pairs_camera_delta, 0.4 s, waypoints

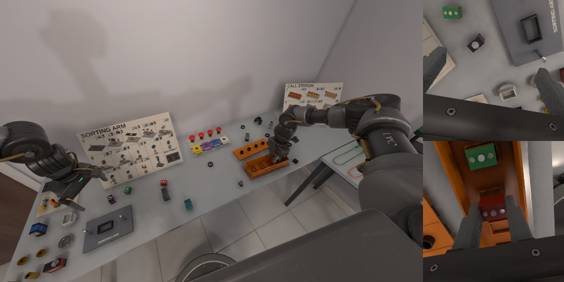R 342 96 813, 0 71 71, 38 65 -65, 29. L -457 199 556, 0 71 71, -18 70 -69, 110. Base. Camera 1455, 0 -70 -71

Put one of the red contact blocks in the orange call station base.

R: position x=-1 y=+7 z=+7 rotation rx=+0.2 ry=+0.0 rz=+0.0 grip=-29 | L: position x=+0 y=+0 z=+0
